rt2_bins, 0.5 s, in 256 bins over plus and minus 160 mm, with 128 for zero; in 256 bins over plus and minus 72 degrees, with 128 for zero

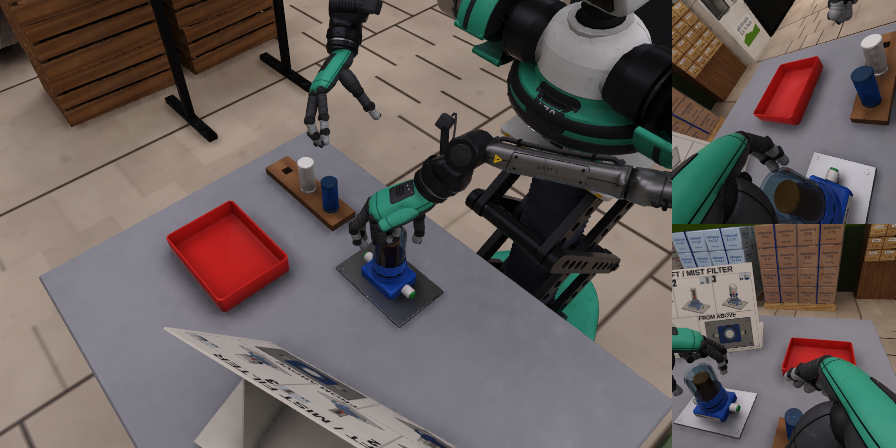R 450 -186 192, 0 64 -77, 100 0 0, 96, tips 15 -12 123, 21 106 124, 4 106 125, -13 107 122, -28 104 102. L 518 20 119, 0 1 -100, -81 58 0, 73, tips 15 -3 124, 23 -91 125, 6 -91 125, -10 -40 66, -21 -39 59. Base. Camera 904 468 809, -36 -57 -74, -82 57 -5

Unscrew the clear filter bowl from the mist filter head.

0 128 128 128 128 128 128 0 128 128 128 128 128 128 128 128 128 128 128 128 128 128 128 128 128 128 128 128 43 61 128 128 128 128 128 128 128 128 128 128 128 128 128 128 128 128 128 128
